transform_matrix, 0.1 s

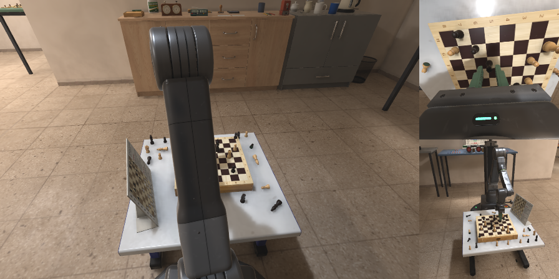R 553 48 493, -1 0 -100, 100 10 -1, 27. Base. Camera -82 1 1075, 79 1 -61, 1 -100 0
matrix: -0.099 0.995 -0.007 0.553 0.995 0.099 -0.005 0.048 -0.004 -0.007 -1.000 0.493; gripper: 0.027
base: 0.000 0.000 0.000

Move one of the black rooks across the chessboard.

matrix: -0.099 0.995 0.003 0.552 0.995 0.099 0.004 0.048 0.004 0.003 -1.000 0.484
